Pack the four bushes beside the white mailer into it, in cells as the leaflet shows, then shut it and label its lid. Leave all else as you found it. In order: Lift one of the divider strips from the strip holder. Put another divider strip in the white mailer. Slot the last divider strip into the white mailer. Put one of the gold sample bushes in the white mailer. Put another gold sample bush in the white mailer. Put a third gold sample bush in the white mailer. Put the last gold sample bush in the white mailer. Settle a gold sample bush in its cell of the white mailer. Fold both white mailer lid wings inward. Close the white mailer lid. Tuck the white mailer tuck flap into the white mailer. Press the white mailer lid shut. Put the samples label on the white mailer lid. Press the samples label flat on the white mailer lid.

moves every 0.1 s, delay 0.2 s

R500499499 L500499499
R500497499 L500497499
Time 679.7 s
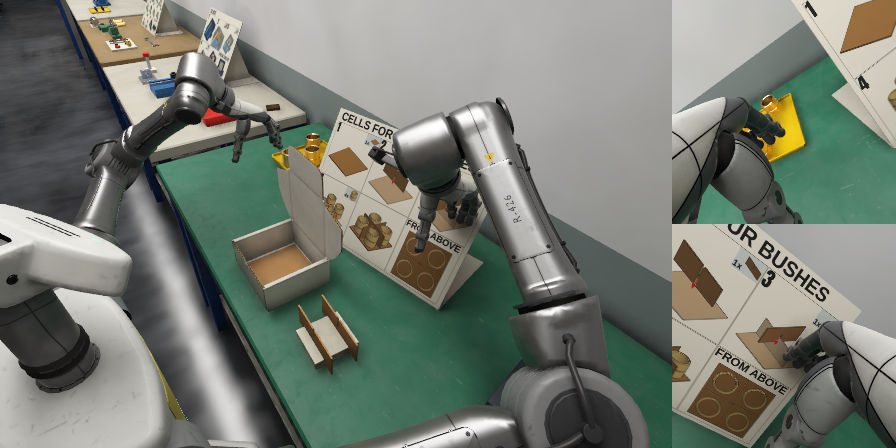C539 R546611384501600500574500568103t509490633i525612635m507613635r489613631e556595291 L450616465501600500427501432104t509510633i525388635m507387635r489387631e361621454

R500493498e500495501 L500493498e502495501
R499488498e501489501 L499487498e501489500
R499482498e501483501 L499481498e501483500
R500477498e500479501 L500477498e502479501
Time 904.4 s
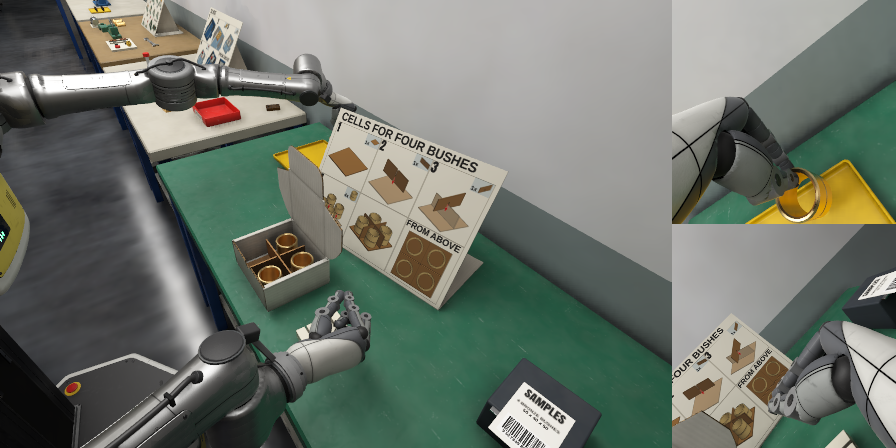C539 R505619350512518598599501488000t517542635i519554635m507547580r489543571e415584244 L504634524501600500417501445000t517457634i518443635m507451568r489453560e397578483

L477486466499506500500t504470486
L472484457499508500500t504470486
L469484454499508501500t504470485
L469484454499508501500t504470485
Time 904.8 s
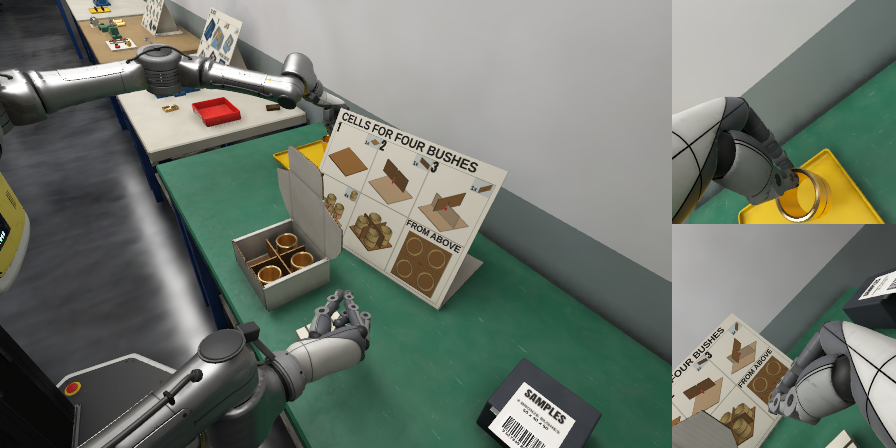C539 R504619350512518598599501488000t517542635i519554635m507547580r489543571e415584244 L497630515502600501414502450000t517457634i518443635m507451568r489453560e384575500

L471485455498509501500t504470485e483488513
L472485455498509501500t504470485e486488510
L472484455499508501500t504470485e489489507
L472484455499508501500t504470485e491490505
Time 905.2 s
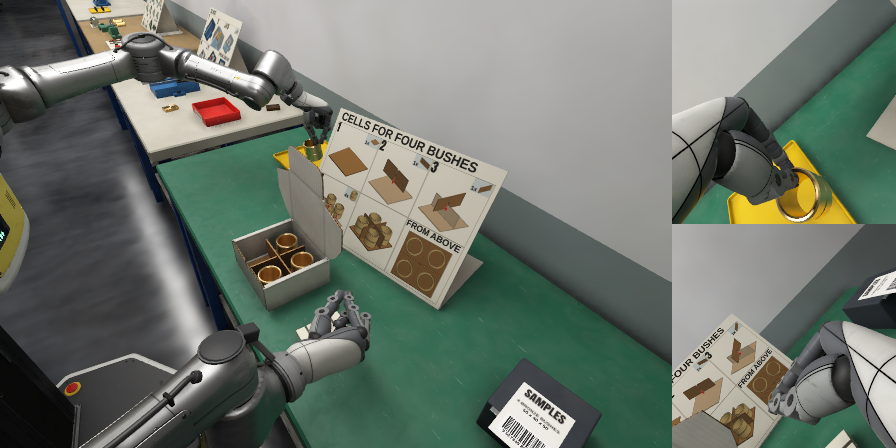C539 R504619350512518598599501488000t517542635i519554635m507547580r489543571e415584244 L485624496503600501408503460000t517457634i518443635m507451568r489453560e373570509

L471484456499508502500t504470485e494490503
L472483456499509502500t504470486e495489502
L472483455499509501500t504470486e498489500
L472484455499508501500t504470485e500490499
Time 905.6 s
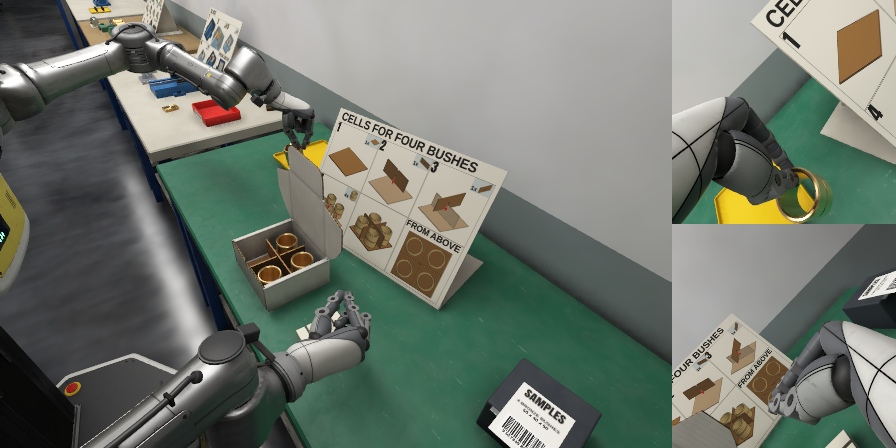C539 R504619350512518598599501488000t517542635i519554635m507547580r489543571e415584244 L474618477503600500404503471000t517457634i518443635m507451568r489453560e368566512

L472483455499508501500t505470485e502489497
L471484455499508501500t505470485e504489495
L471485455499509501500t505470485e505490494
L474486454500509501500t505470485e509490492
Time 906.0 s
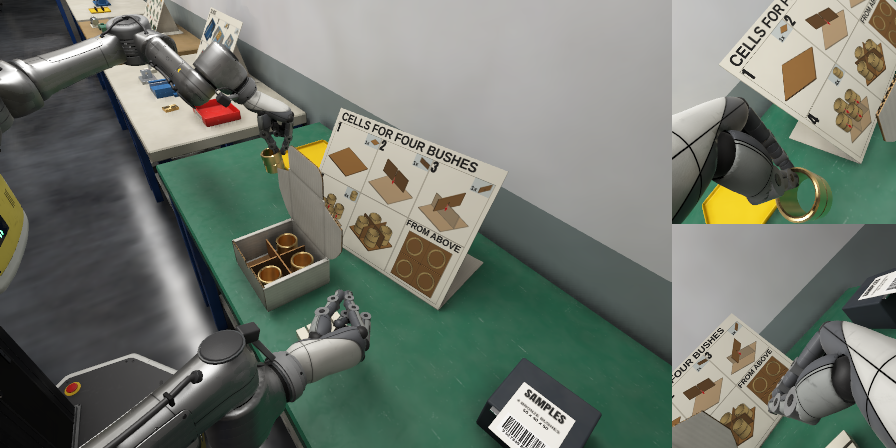C539 R504619350512518598599501488000t517542635i519554635m507547580r489543571e415584245 L462612458503600500402503482000t517457634i518443635m507451568r489453560e367562513

L477489452500509502500t505470485e515492488
L484494450499509502500t505470486e522495484
L492501448499510501500t505470486e528501479
L501509448500509500500t505470485e532506475
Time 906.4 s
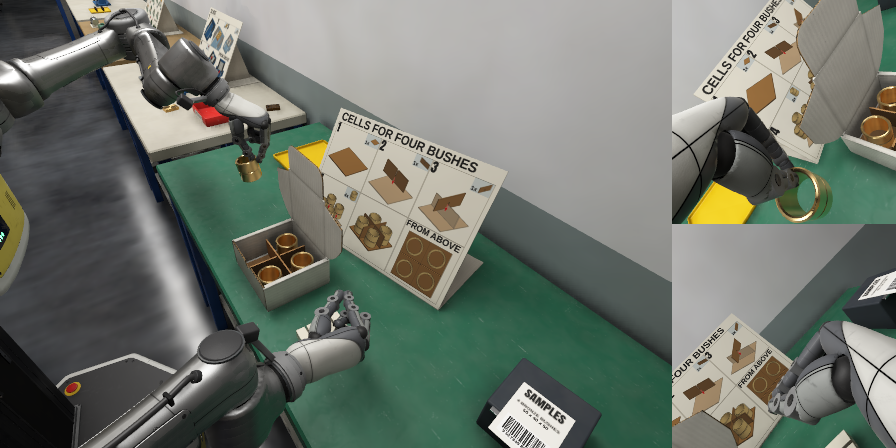C539 R504619350512518598599501488000t517542635i519554635m507547580r489543571e415584245 L452607439502600500400502494000t517457634i518443635m507451568r489453560e370558510

L509516451500509500500t505470485e534512471
L514518454499508500500t505470485e533515469
L516520455499508500500t505470485e532517467
L515518460499508500500t505470485e527516469
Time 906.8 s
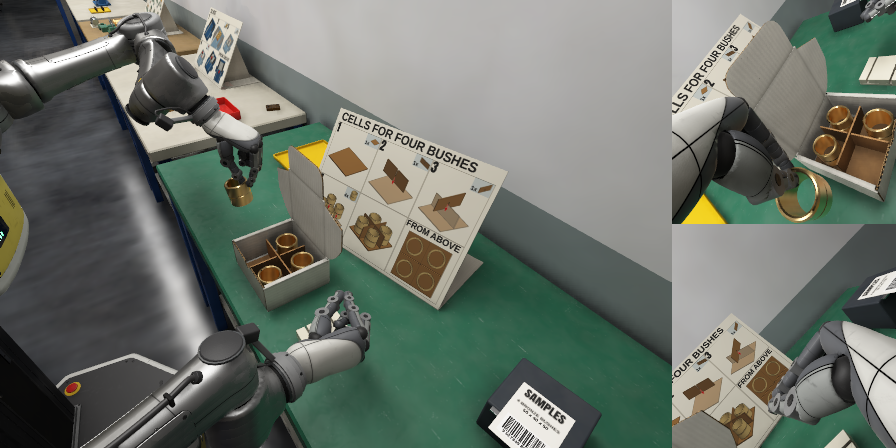C539 R504619350512518598599501488000t517542635i519554635m507547580r489543571e415584245 L452611418501600500400501508000t517457634i518443635m507451568r489453560e383560500

L513514467499506500500t505470485e521513474
L508509479499504499500t505470485
L503503491t505470485
Lt505470485
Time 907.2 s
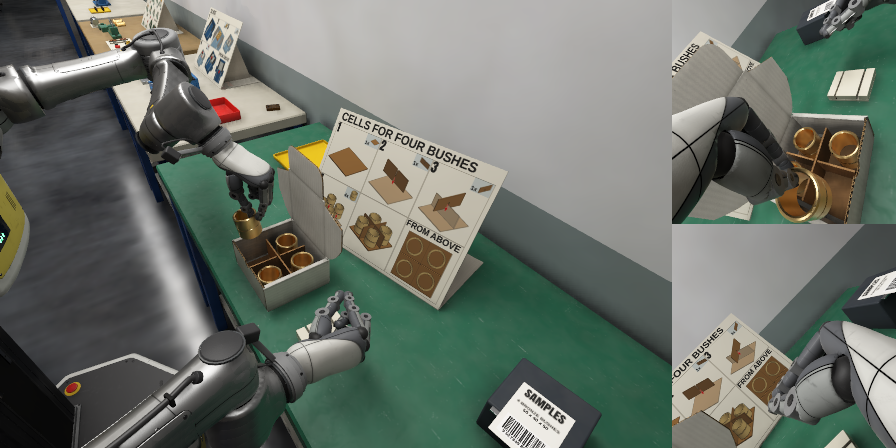C539 R504619350512518598599501488000t517542635i519554635m507547580r489543571e415584245 L458619401500600499402500518000t517457634i518443635m507451568r489453560e394565488

L498497501500500500500t505470485
Lt505470485
L499498500t505470485
Lt505470485
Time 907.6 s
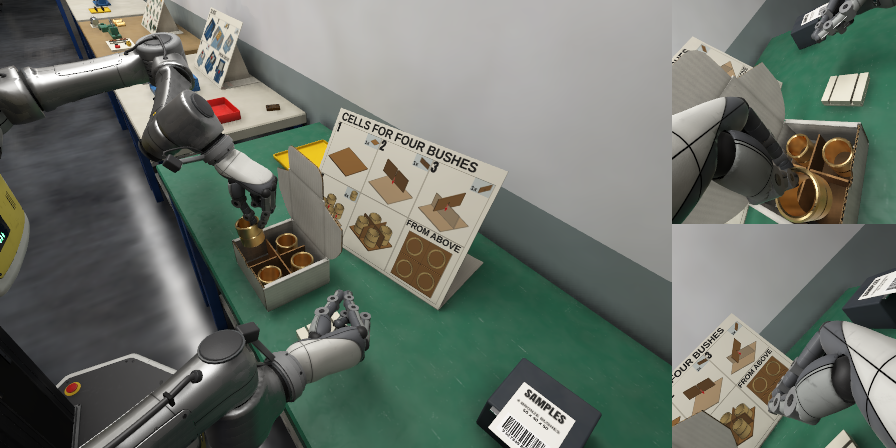C539 R504619350512518598599501488000t517542635i519554635m507547580r489543571e415584245 L459620398501600499402501520000t517457634i518443635m507451568r489453560e395567486

Lt505470485
L500498502t505470485
L500499502
hold
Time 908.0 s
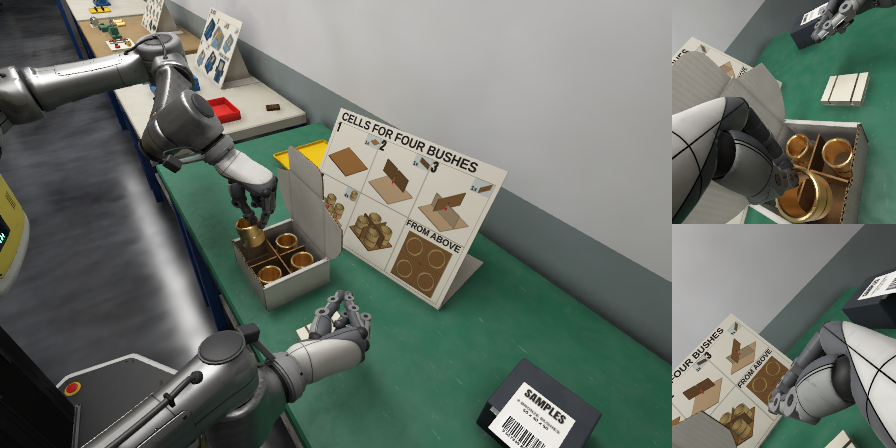C539 R504619350512518598599501488000t517542635i519554635m507547580r489543571e415584245 L460620398501600499402501520000t517457634i518443635m507451568r489453560e395567486

L499498501
hold
hold
hold
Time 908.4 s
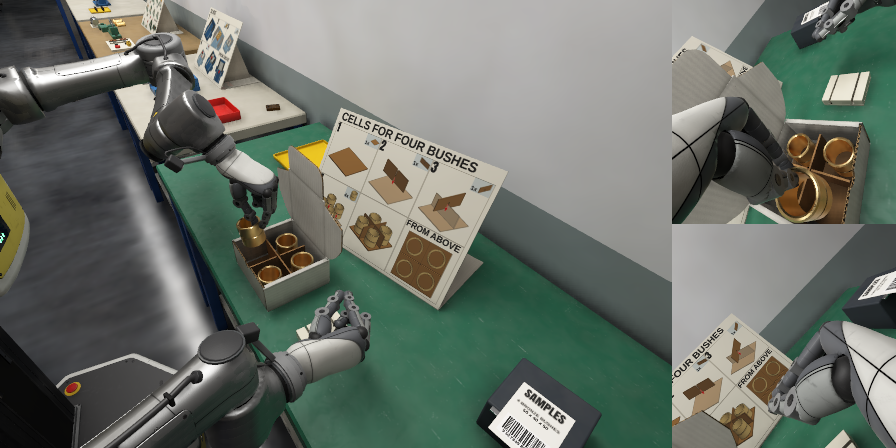C539 R504619350512518598599501488000t517542635i519554635m507547580r489543571e415584245 L460620399501600499402501520000t517457634i518443635m507451568r489453560e395567486

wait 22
Lt505470485i505526487
hold
hold
hold
hold
hold
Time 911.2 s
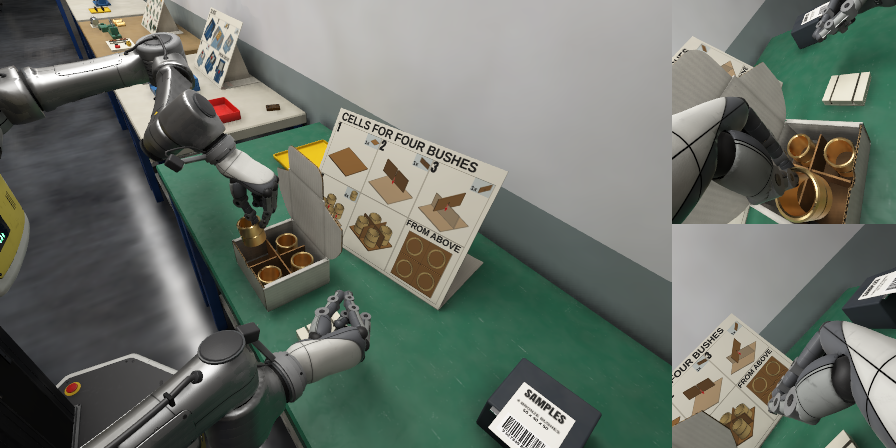C539 R504619350512518598599501488000t517542635i519555635m507547580r489543571e415584245 L460620399501600499402501520000t517456634i518443635m507451568r489453560e395567486

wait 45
Lt507470485
hold
hold
hold
hold
hold
hold
hold
Lt508470485
Lt508470485
Lt508470485
Lt508470485
Lt508470485
Lt508470485
Lt508470485
Lt508470485
Lt508470485
Lt508470485i505526487
Lt508470485
Lt508470485
Lt508470485
Lt508470485
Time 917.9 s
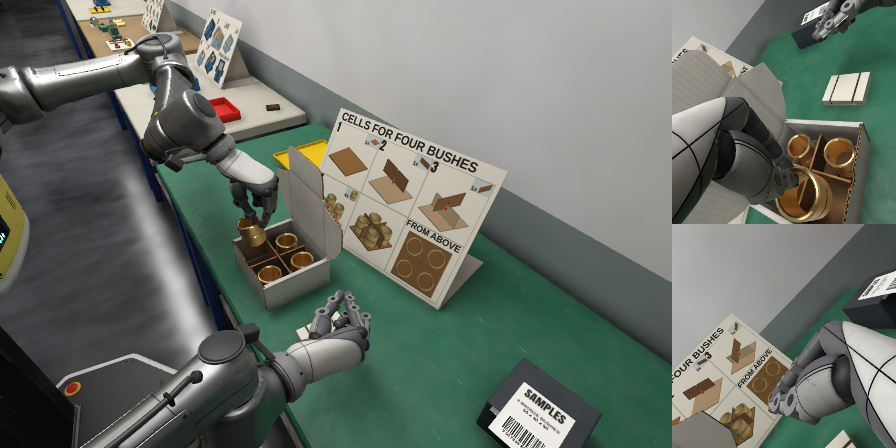C539 R504619350512518598599501488000t517542635i518555636m507547580r489543571e415584245 L460620399501600499402501520000t517456634i518443635m507451568r489453560e395567486

Lt508470485
Lt508470485
Lt508470485
Lt508470485
Lt508470485
Lt508470485
Lt508470485
Lt508470485
Lt508470485
Lt508470485
Lt508470485
Lt508470485
Lt508470485
Ri500499500 Lt508470485
Lt508470485
Rt501511497i501492498m500500499r500500499 Lt508470485
Rt501512496i501489496m500500496r500500497 Lt508470485
Rt501511497i501490497 Lt508470485
Rt501502499i499500500m500500497r500500497 Lt508470485
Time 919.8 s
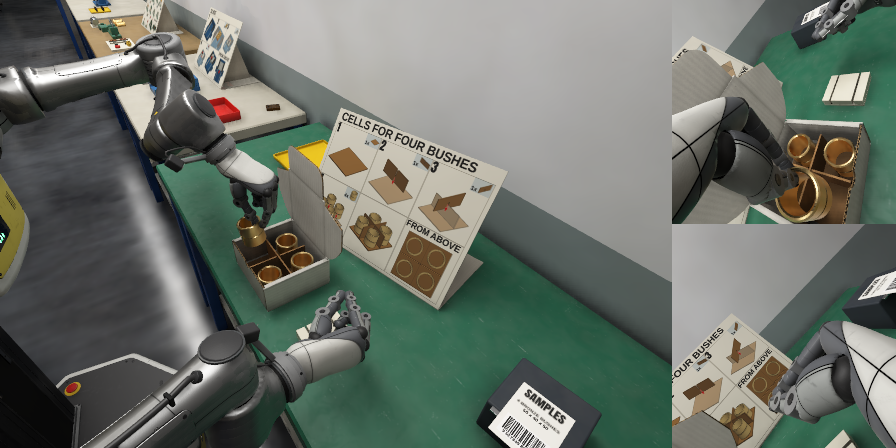C539 R504619350512518598599501488000t517544635i518556636m507547579r489543571e415584245 L460620399501600499402501520000t517456634i518443635m507451568r489453560e395567486

Ri500501500m500500501r500501500 Lt508470485
Rt501510497i501492498m500500501 Lt508470485
Rt502515495i503486495m500500499r500501498 Lt508470485
Rt502516495i503485495m500500497 L498502501t508470485
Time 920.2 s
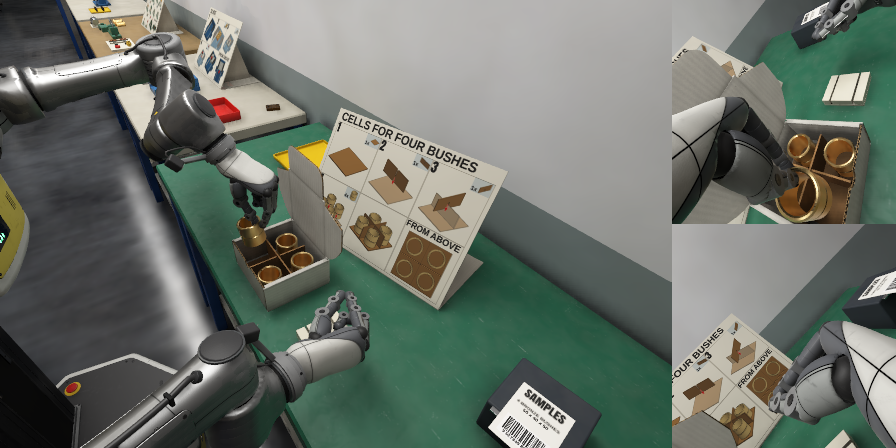C539 R504619350512518598599501488000t517544635i518557636m507547577r489544568e415584245 L460620399501600499402501520000t517456634i518443635m507451568r489453560e395567486

Rt501513495i502486495m500500497r500500497 L499511501t508470485
Rt501510497i500490496m500500497r500500497 L499521502t508470485
Rt501508497i500492497m500500497r500501497 L499527502t508470484
Rt501510497i501490497r500501499 L498528502t508470485
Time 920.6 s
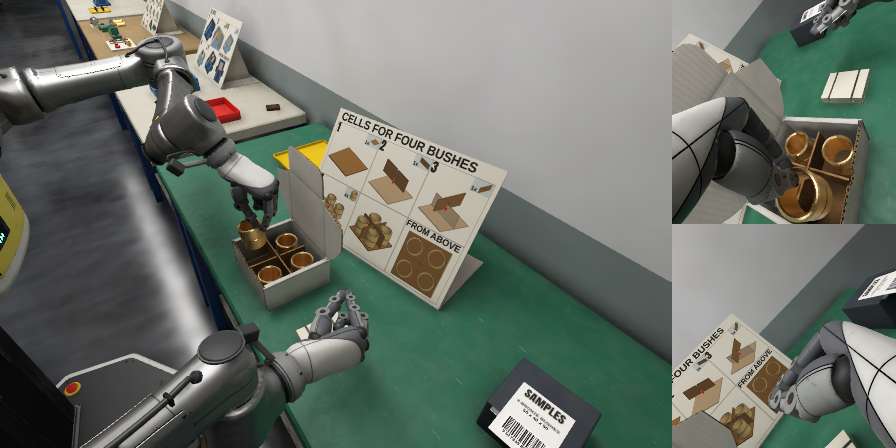C539 R504619350512518598599501488000t518545635i519556636m507547574r489545566e415584245 L460624399501600499402501520000t517456634i518443635m507451568r489453560e395568486

Rt501513496i502488496r500501499 L498526501t508470485e500519499
Rt501511496i502488496m500501499r500500499 L498523500t508470485e501515498
Rt501505499i501497499m500500501r500499500 L498517500t508470485
Rm500500504r500499503 L499512500t508470485
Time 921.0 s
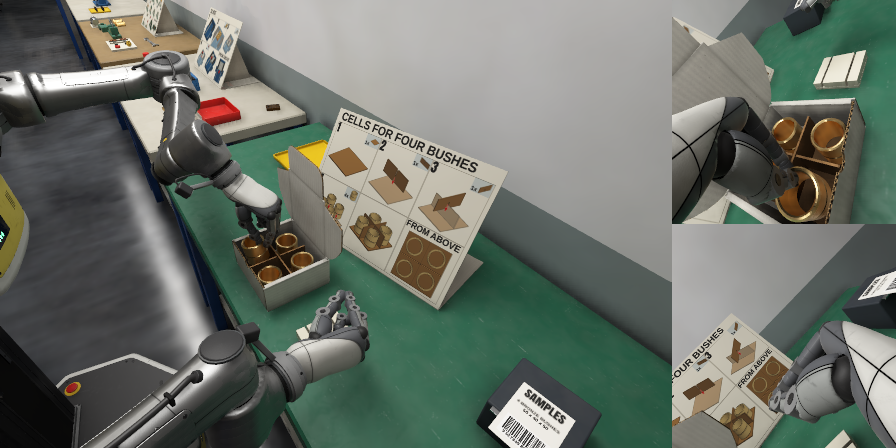C539 R504619350512518598599501488000t517544635i518555636m507547571r489546563e415584245 L460635399501600499402501520000t517456634i518443635m507451568r489453560e395577486

Rm500499505r500499505 L501507498t508470485
Rt501503499i499500500m500500505r500499505 L500505497t508470485
Rm500500504r500499504 L499502498t508470485
Rm500500503r500499503 Lt508470485
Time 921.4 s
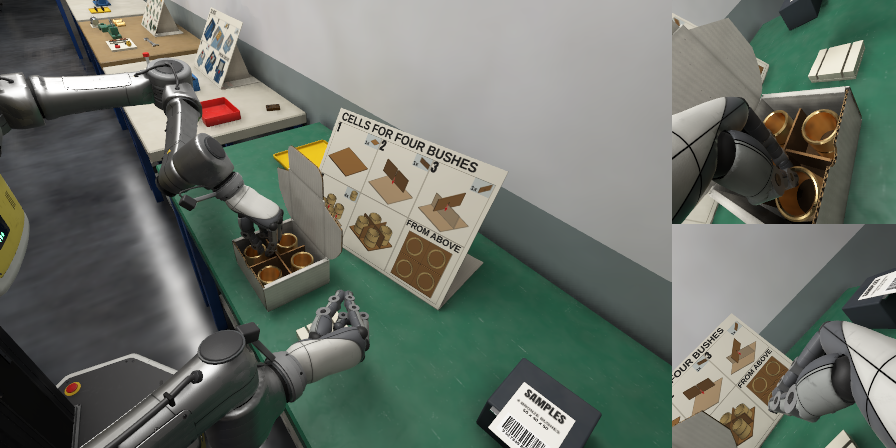C539 R504619350512518598599501488000t517543636i519555636m507547575r489544567e415584245 L461641399501600499402501520000t518456634i518442635m507451568r489453560e396581485

Rt501510497i501492497m500500501r500500501 Lt508470485
Rt501510497i501491497m500500498r500501498 Lt508470485
Rt501511497i502490497m500500497r500500497 Lt508470485
Rt501512496i502489496m500500497r500500497 Lt508471485
Rt501509497i502491497m500500497r500500497 Lt508471485
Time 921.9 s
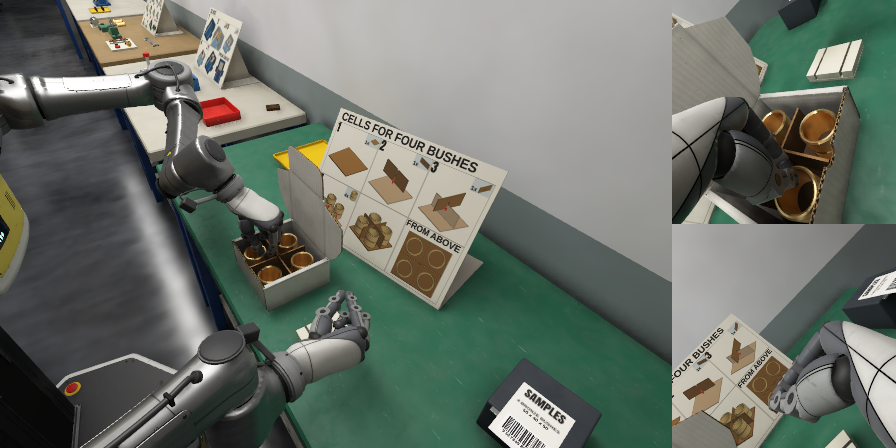C539 R504619350512518598599501488000t517545635i518556636m507547578r489544569e415584245 L461642398501600499402501520000t518456634i518442635m507451568r489453560e396582485

Rt500502499i500499500r500501499 Lt508471485
Rm500500502r500500502 L498499501t505482492i503516493
Rm500500504r500500504 Lt501497499i501503499
Rt501512497i501491497m500500503r500500502 Lt500501500i500499500
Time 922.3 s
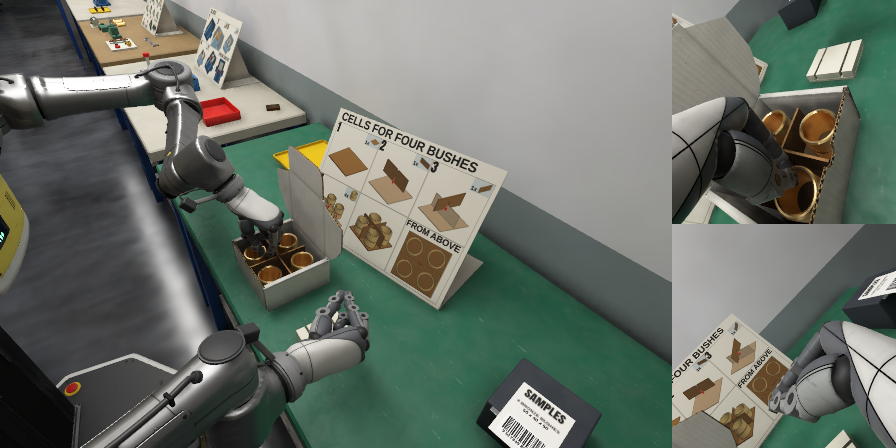C539 R504619350512518598599501488000t517543635i519555635m507547574r489544566e415584245 L461642398501600499402501520000t518456633i518442635m507451568r489453560e396582485

Rt501512496i501489496m500500498r500500498 L499499500
Rt501510497i501491497 Lt500501500
Rt500503499i500499500m500500498 Li500500499
Rt501503499m500500502r500500502 Lt499504500i499497499
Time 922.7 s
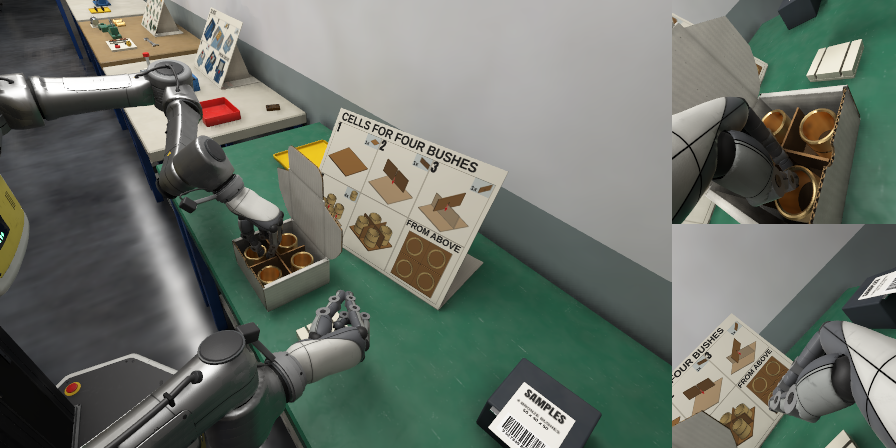C539 R504619350512518598599501488000t517544635i518555636m507547577r489544568e415584245 L461642398501600499402501520000t517458634i518440636m507451568r489453560e396582485

Rt501505498i501497499m500500503r500500503 Lt499508500i499492499m500499503r500502504
Rt501510497i501492497m500500502r500500502 Li499491500m500501507r500501505
Rt501510497m500500499r500500499 Li499495500m500501505r500501506
Rt501503499i500501500m500500499r500500499 L499499501i500499501m500502507r500501506
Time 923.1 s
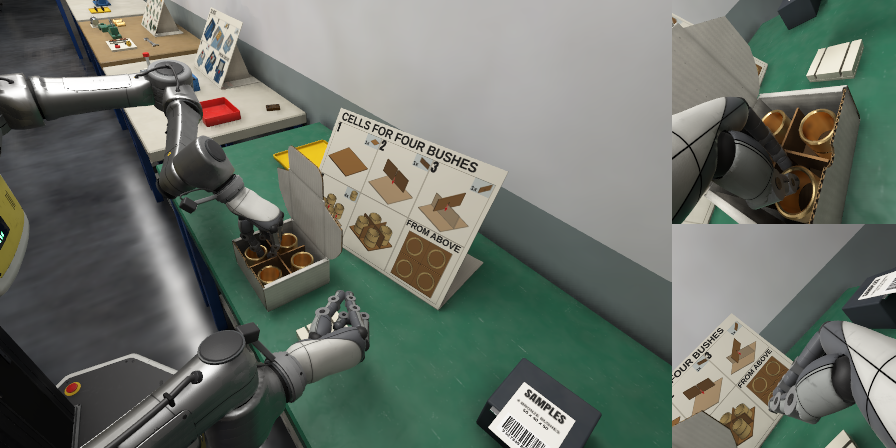C539 R504619350512518598599501488000t517543635i518556636m507547577r489544568e415584245 L461642398501600499402501520001t517461634i517437635m507451569r489453561e396582485

Rm500500501r500500501 L499499502m500501505
Rt501504499i500501501m500500503r500500503 L499498503m499500505r500502504
Li500501500
Rt501511497i501494498 Lm500500502
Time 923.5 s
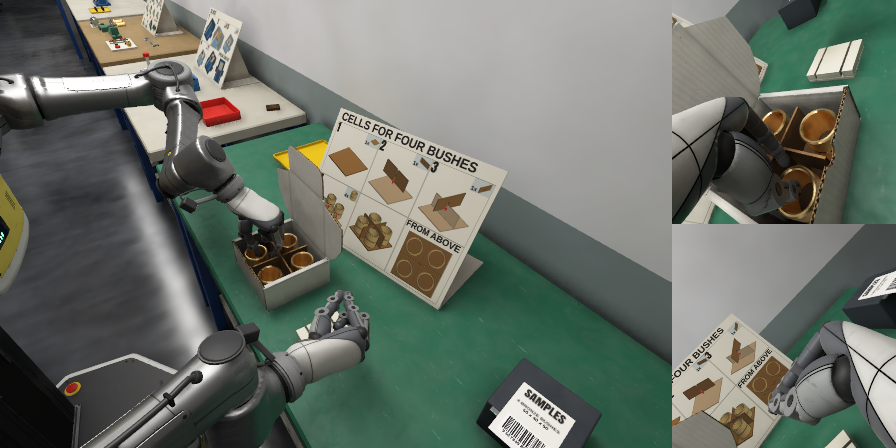C539 R504619350512518598599501488000t517542635i518554635m507547577r489544568e415584245 L461642399501600499402501520007t516466634i517431636m507453577r489455569e396582485

Rt502516495i502486495m500500497r500500497 Lm500500501r500500501
Rt502515495
Rt501511496i502489496m500500497r500500497
Rt501509497i502492497m500500497r500500497
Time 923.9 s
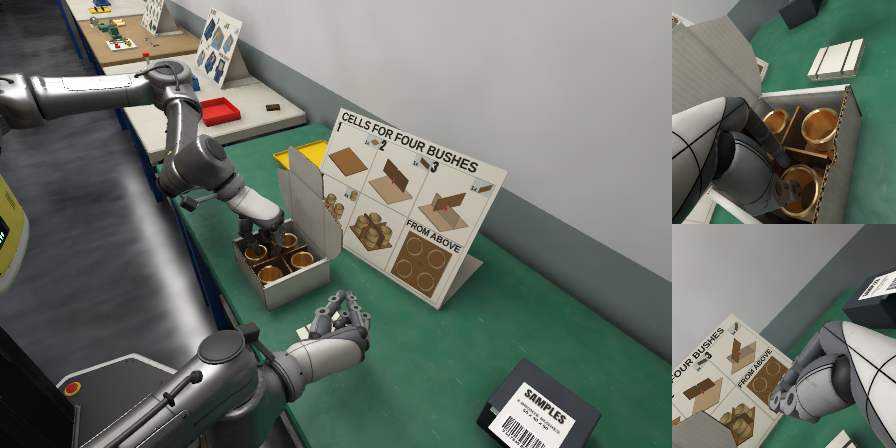C539 R504619350512518598599501488000t518545635i518556636m507547579r489544570e415584245 L461641399501600499402501520007t516466634i517432636m507453580r489457571e396582485

Rt501509497i501491497m500500497
Rt501512496i501488496m500500497r500501497
Rt501513496m500500497
Rt501510497i502490497m500501497r500501498
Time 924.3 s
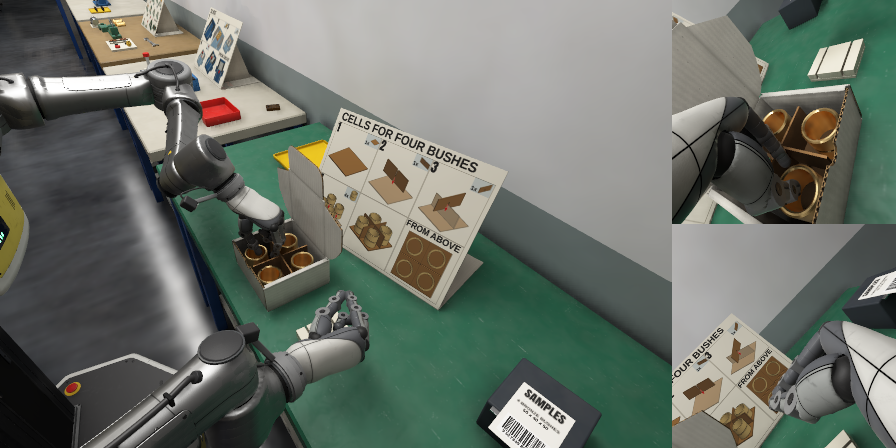C539 R504619350512518598599501488000t518545635i518556636m507547574r489544566e415584245 L461641399501600499402501520007t516466634i517432636m507453580r489457571e396582485

Rt501508498i501493498m500500499r500501500
Rt501505498i501496499m500500503r500500502
Rm500499505r500499504
Rt501509497i501493498
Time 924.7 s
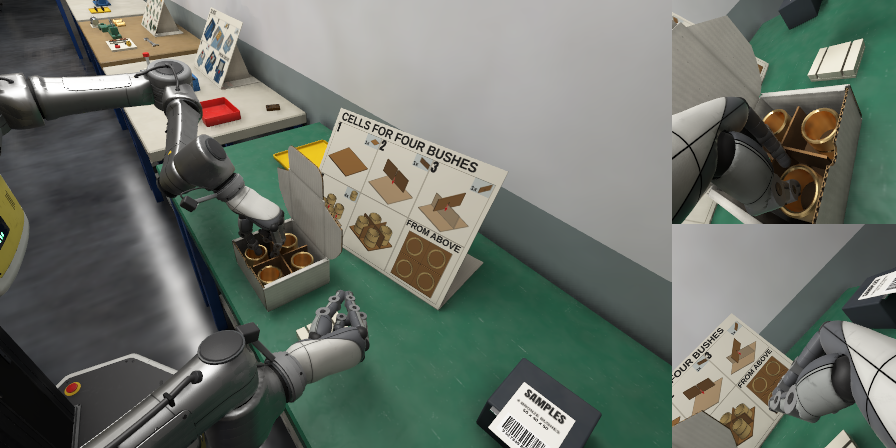C539 R504619350512518598599501488000t517544635i518555636m507547571r489545564e415584245 L461641399501600499402501520007t516466634i517432636m507453580r489457571e396582485

Rt501512496i501489496m500500501r500500501
Rt502513496i502488496m500501497r500501498
Rt501512496i502489496m500500497r500500497
Rt501512496m500500497r500500497
Rt501511497i501490497m500500498r500500498
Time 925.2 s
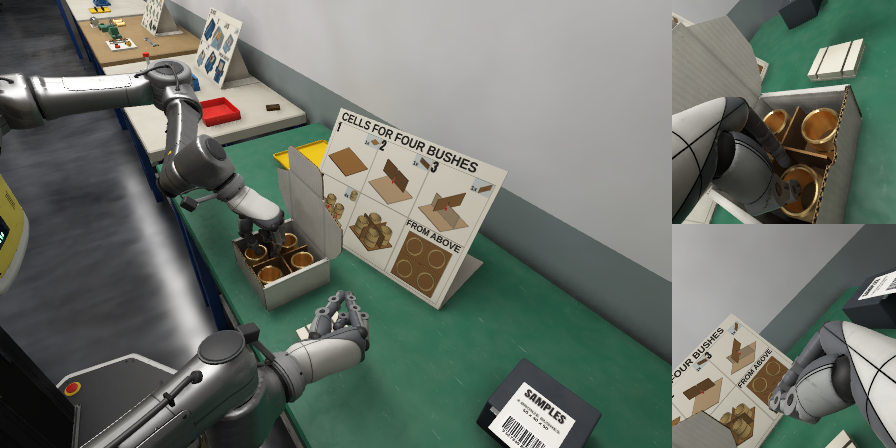C539 R504619350512518598599501488000t517544635i518556636m507547574r489545566e415584245 L461641399501600499402501520007t516466634i517432636m507453580r489457571e396582485

Rt501512496i501489496m500501498
Rt501510497i502490497r500501499
Rt500502499i500499500m500500502r500500502
Rm500499505r500499504
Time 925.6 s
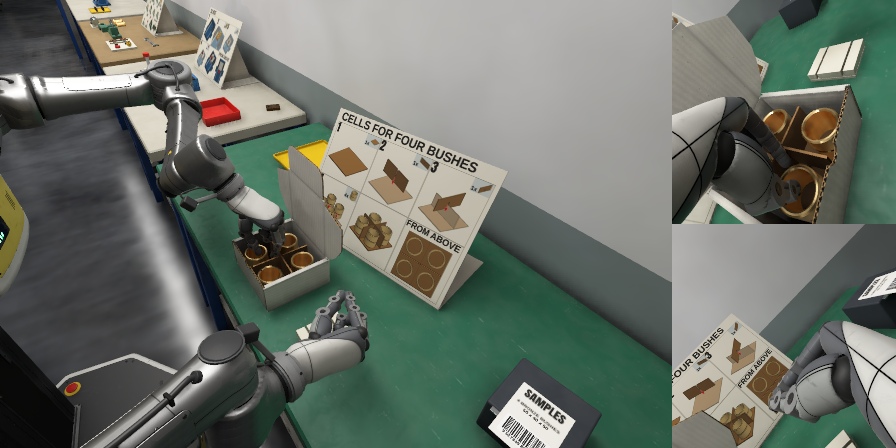C539 R504619350512518598599501488000t517544635i518555635m507548571r489545563e415584245 L461641399501600499402501520007t516466634i517432636m507453580r489457571e396582485

Rt501509497i501492497m500499505r500499505
Rt501513496i502488496m500500501r500500501
Rt501514495i502487495m500501497r500501497
Rt501513496m500500497
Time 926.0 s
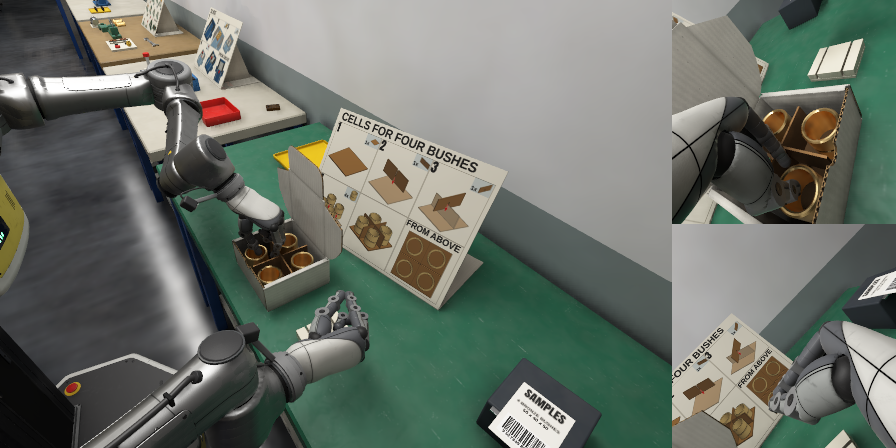C539 R504619350512518598599501488000t517544635i518556636m507547575r489544567e415584245 L461641399501600499402501520007t516466634i517432636m507453580r489457571e396582485

Rt501511497i502490497m500500497r500501497
Rt501513496i502488496m500500498
Rt501511497i502490497m500501498r500500499
Rt501506498i501493498m500500501r500499501
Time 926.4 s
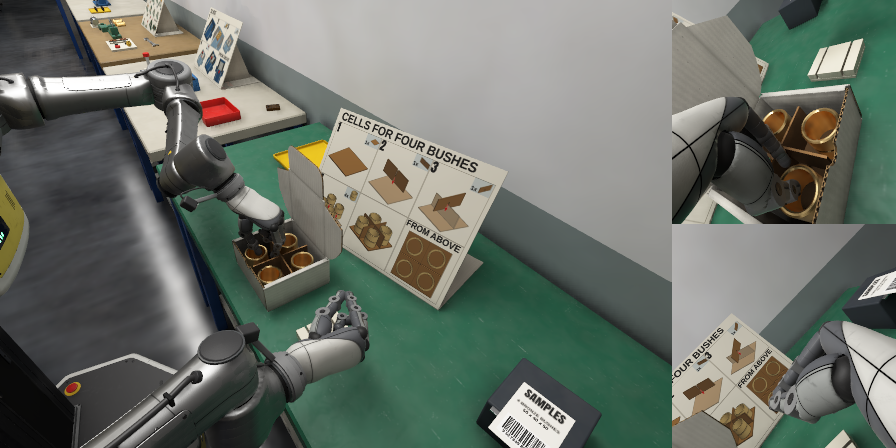C539 R504619350512518598599501488000t517545635i518556636m507547572r489545564e415584245 L461641399501600499402501520007t516466634i517432636m507453580r489457571e396582485

Rt501505498i501495498m500500503r500499502
Rt501504498i500497499m500499505r500499504
Rm500499505r500499504
Rt501503499i499500500m500500505r500499504
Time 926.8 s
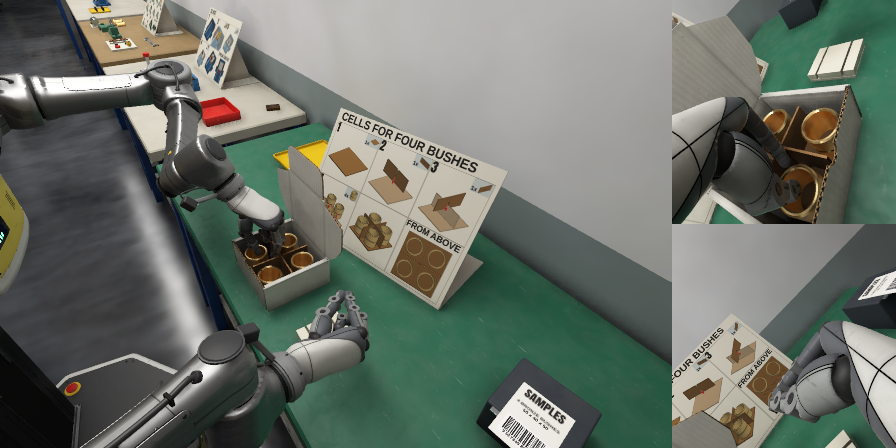C539 R504619350512518598599501488000t517543635i518555635m507548573r489545564e415584245 L461641399501600499402501520007t516466634i517432636m507453580r489457571e396582485

Rt501505499i500499500r500499504
Rt501512497i501492497r500500502
Rt501515495i502487495m500500497r500501497
Rt501512496i502489496r500500497
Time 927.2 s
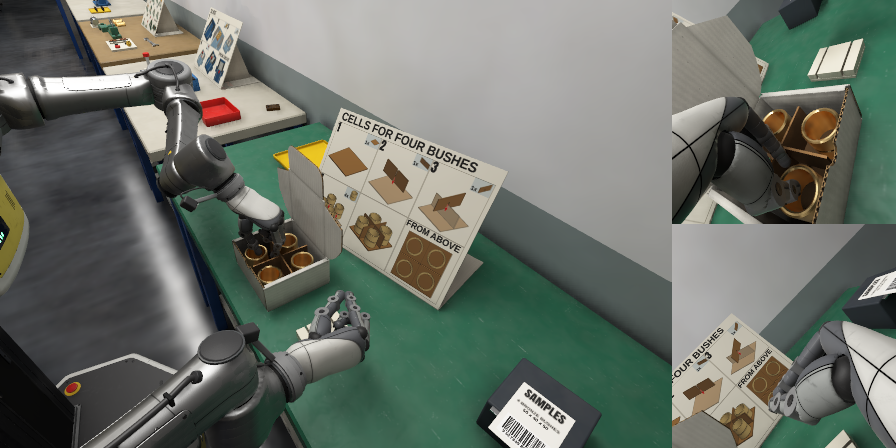C539 R504619350512518598599501488000t517543635i518556636m507547578r489543570e415584245 L461641399501600499402501520007t516466634i517432636m507453580r489457571e396582485

Rt501511496m500500497r500500497
Rt501512496i502488496m500500497r500500497
Rt501512496m500500497
Rt501511496i502488496m500500497r500501497
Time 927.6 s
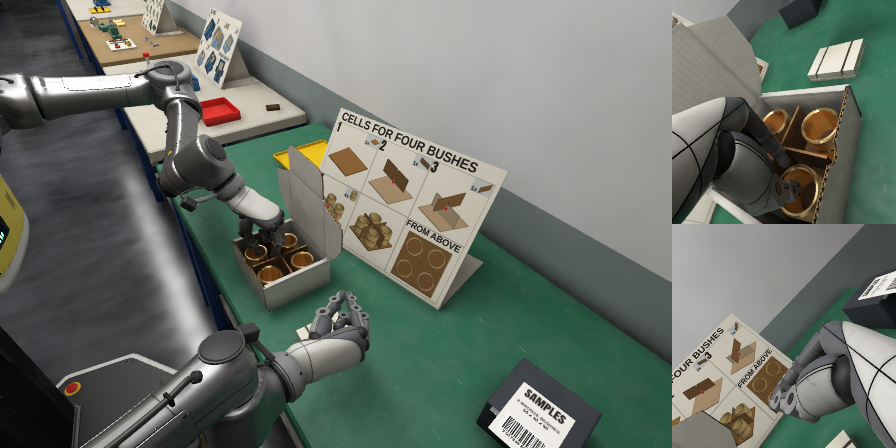C539 R504619350512518598599501488000t518545635i518556636m507547575r489544567e415584245 L461641399501600499402501520007t516466634i517432636m507453580r489457571e396582485

Rt501509497i501492497m500500497
Rt501508498i501493498m499500500r500501500
Rt500502500i500499500m500500503r500500503
Rm500500506r500499505
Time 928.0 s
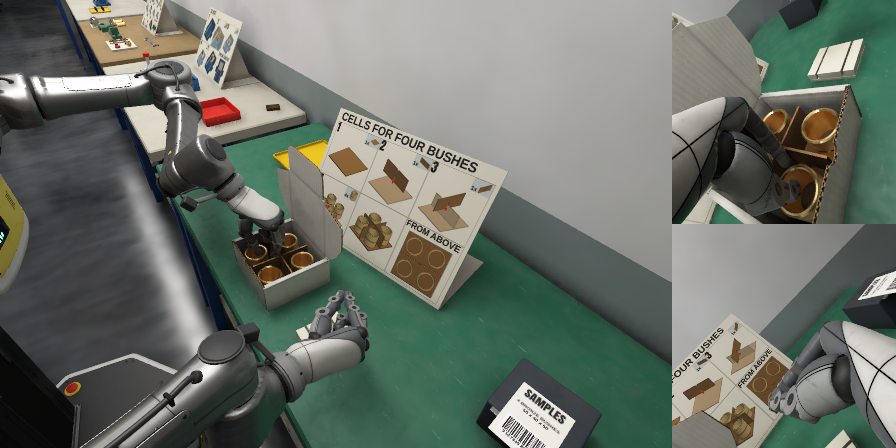C539 R504619350512518598599501488000t517544635i518555635m507547571r489545563e415584245 L461641399501600499402501520007t516466634i517432636m507453580r489457571e396582485

Rt501504499m500500506r500499505
Rt501508497i501495498
Rm500500501
Rt501506498i501496499
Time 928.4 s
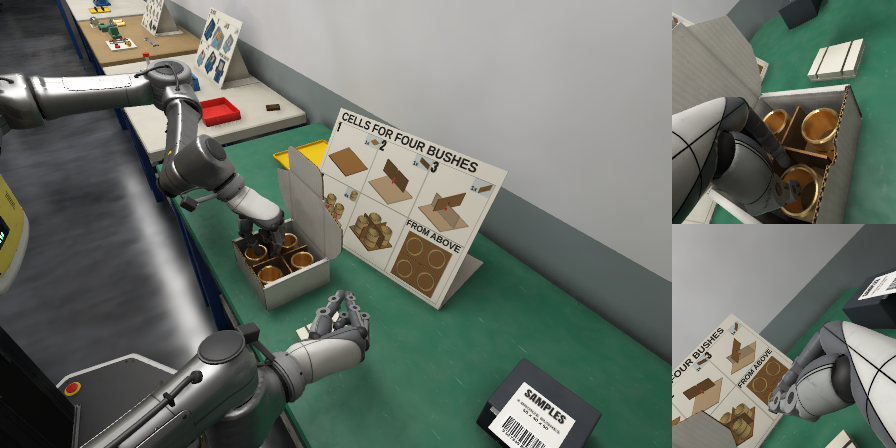C539 R504619350512518598599501488000t517543636i518556636m507547578r489544569e415584245 L461641399501600499402501520007t516466634i517432636m507453580r489457571e396582485

Rt501503499i500501500m500500501
Ri500501500r500499501
Rt501508498i500495499
Rt501504499i499500500
Rt501509498i501495499r500500501
Rt501513496i502488496m500500497r500501497
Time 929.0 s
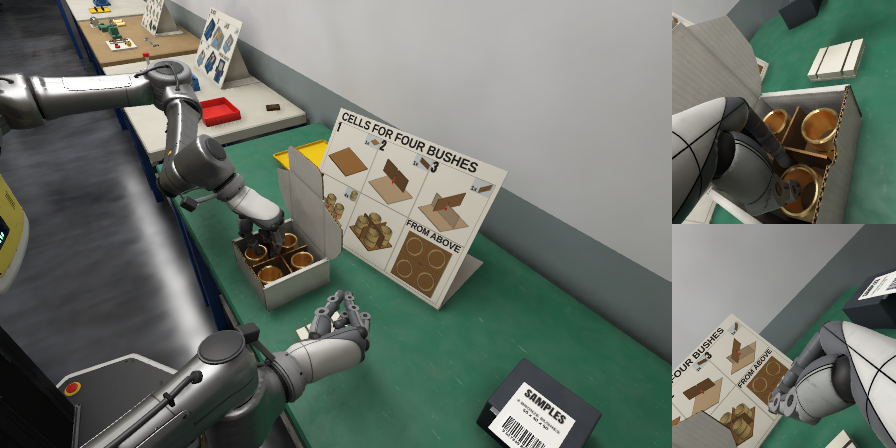C539 R504619350512518598599501488000t517542635i518555635m507547579r489543570e415584245 L461641399501600499402501520007t516466634i517432636m507453580r489457571e396582485

Rt501510497i502490497r500500497
Rt501505498i501496499m500500497r500500497
Rm500500499r500500499
Rt501507498i500495499m500500501r500500501
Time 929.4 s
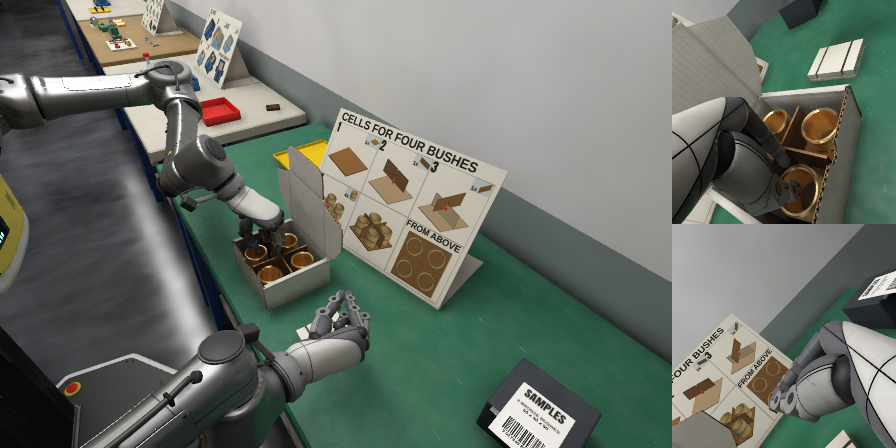C539 R504619350512518598599501488000t517544635i518555636m507547577r489544568e415584245 L461641399501600499402501520007t516466634i517432636m507453580r489457571e396582485

Rt501512496i501489496m500500499r500501500
Rt502513496m500500497r500501498
Rt501513496i502488496r500500497
Rt501512496m500500497r500500497
Rt501510497i502491497m500500497r500501497
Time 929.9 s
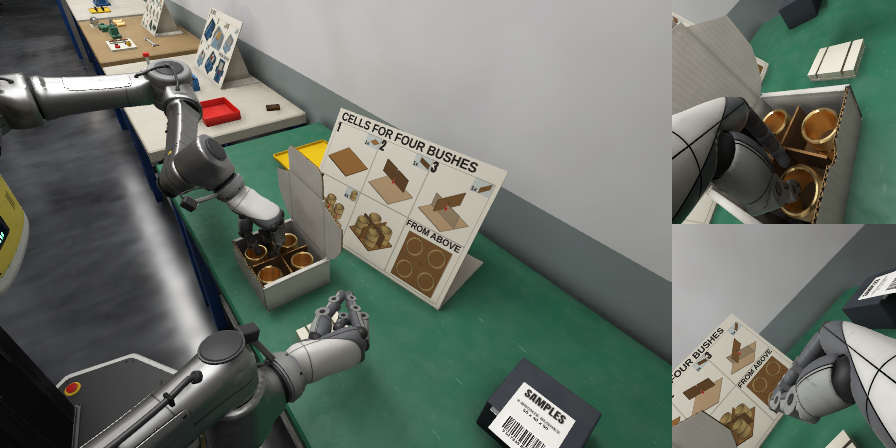C539 R504619350512518598599501488000t518545635i518556636m507547574r489544566e415584245 L461641399501600499402501520007t516466634i517432636m507453580r489457571e396582485

Rt501507498i501494498m500500499r500501499
Rt501505499i501497499m500500502r500500502
Rt501502499i499500500m500500505r500499505
Rm500500506r500499505
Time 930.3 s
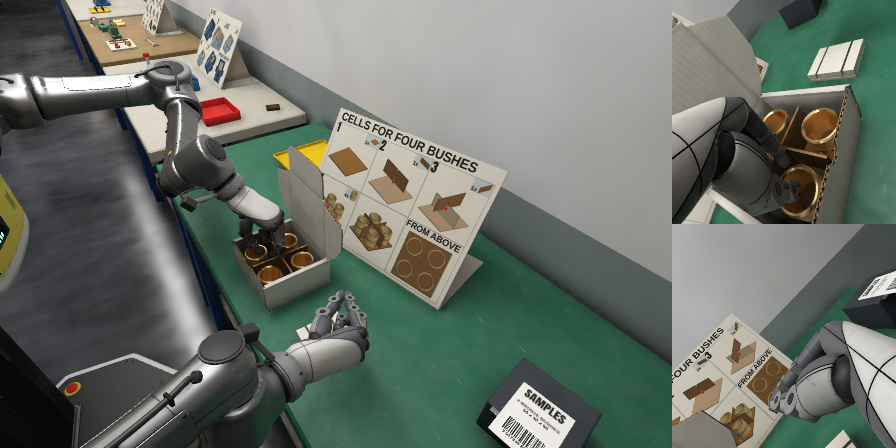C539 R504619350512518598599501488000t517544635i518555635m507547571r489545563e415584245 L461641399501600499402501520007t516466634i517432636m507453580r489457571e396582485

Rt501504499i500499500m500500505r500499504
Rt502513496i502489496m500500501r500500501
Rt501513496i502488496m500500497r500500497
Rt501511496i502490496
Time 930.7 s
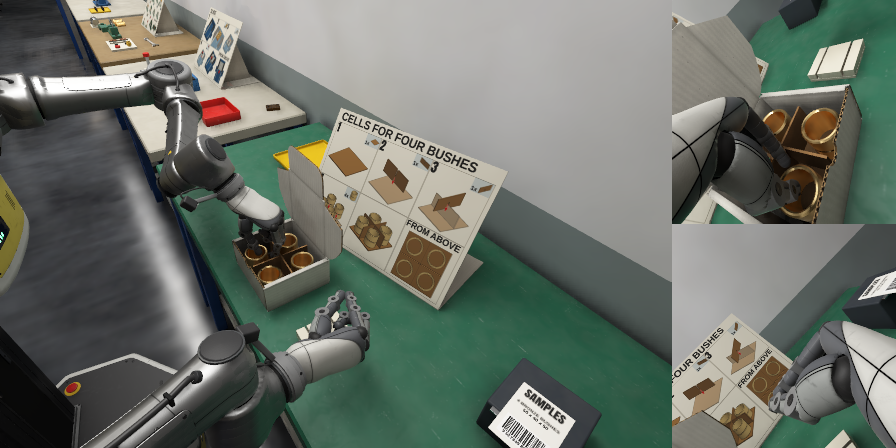C539 R504619350512518598599501488000t517544635i518557636m507547578r489544569e415584245 L461641399501600499402501520007t516466634i517432636m507453580r489457571e396582485

Rt501510497m500500497r500500497
Rt501505499i501497499m500500498r500501498
Rt500503499i499501500m500500501r500500501
Rm500500503r500500504
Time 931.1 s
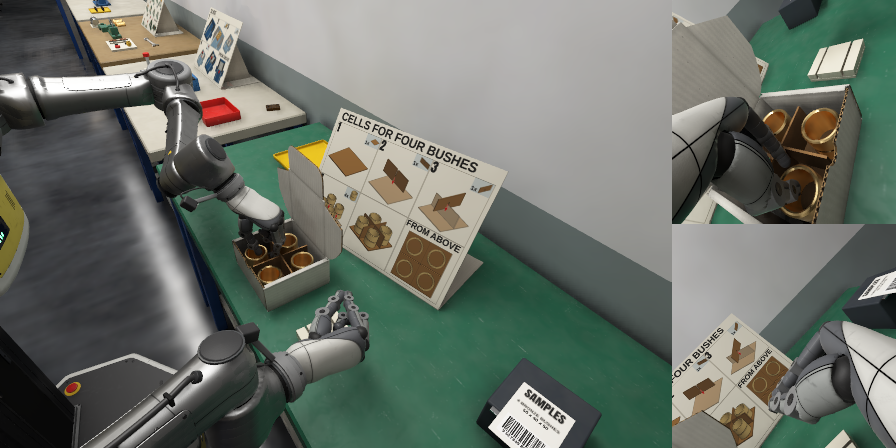C539 R504619350512518598599501488000t517542636i519554635m507547574r489544565e415584245 L461641399501600499402501520007t516466634i517432636m507453580r489457571e396582485

Rm500500505r500499505
hold
Rm500500503r500500502
hold
Rr500500501
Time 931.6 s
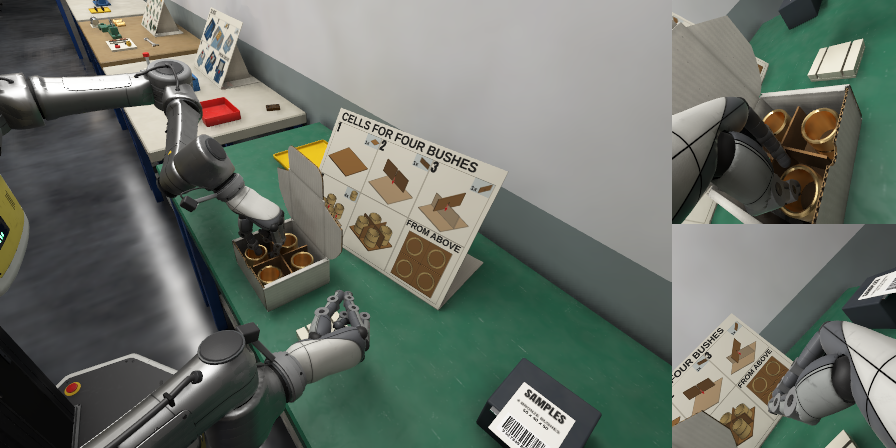C539 R504619350512518598599501488000t517542635i518554635m507547578r489543570e415584245 L461641399501600499402501520007t516466634i517432636m507453580r489457571e396582485

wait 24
L498491500
L497481500
L495473500500500499500
L492469501e498478503
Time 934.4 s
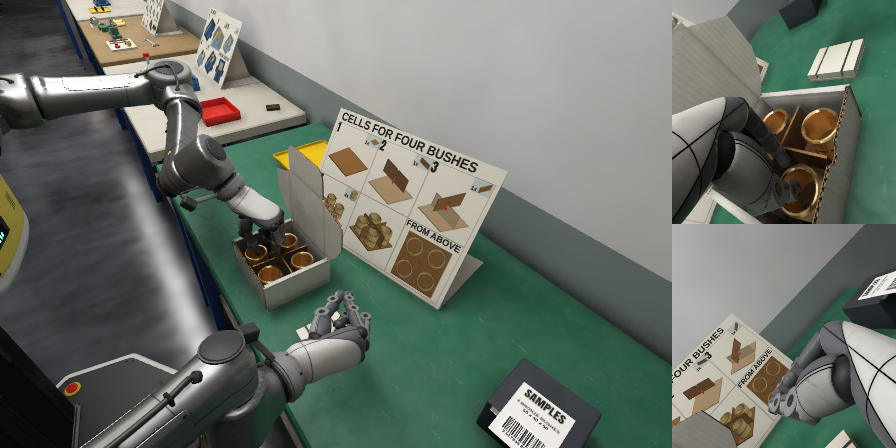C539 R504619350512518598599501488000t517542635i518554635m507547580r489543571e415584245 L461640399501600499402501520007t516466634i517432636m507453580r489457571e396581485

L485467505e494475509
L478466510
L476473513
L480481512
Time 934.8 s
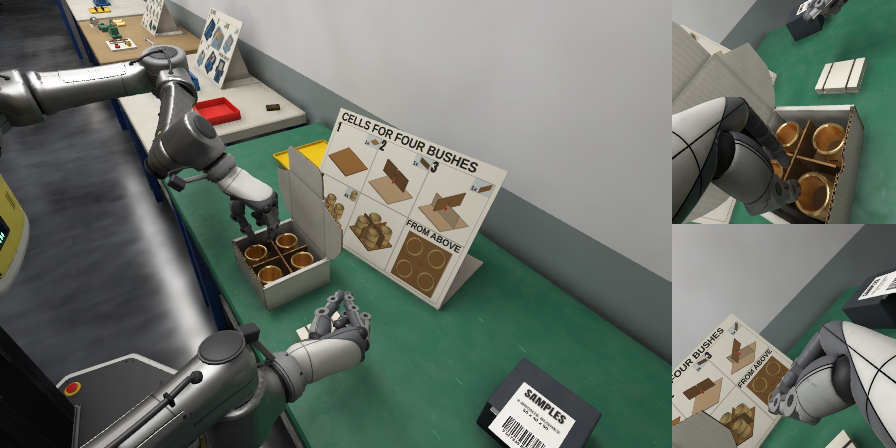C539 R504619350512518598599501488000t517542635i518554635m507547580r489543571e415584245 L458628400502600499402502520007t516466634i517432636m507453580r489457571e394573488

L488491507
hold
hold
hold
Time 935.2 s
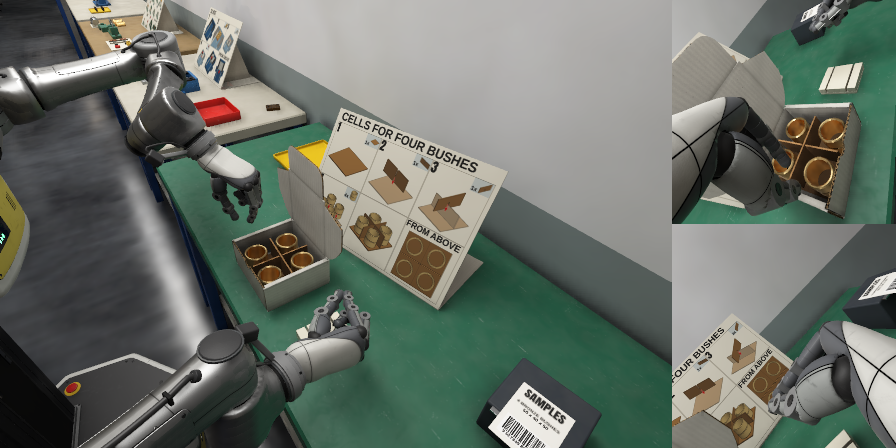C539 R504619350512518598599501488000t517542635i518554635m507547580r489543571e415584245 L450620404502600499402502520007t516466634i517432636m507453580r489457571e390567493

hold
hold
L498499501
hold
hold
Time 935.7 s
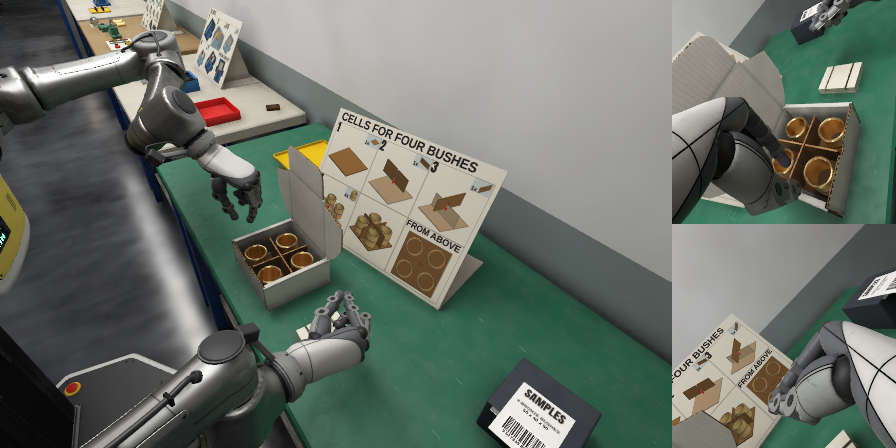C539 R504619350512518598599501488000t517542635i518554635m507547580r489543571e415584245 L450620404501600499402502520007t516466634i517432636m507453580r489457571e390567493

hold
Re502502501 L498500500e501500500
R498500501e501502501 Le501500500
Re501502502 Le501498499
Re501502502 Le501498500
Re501501502 L499500501e502498499
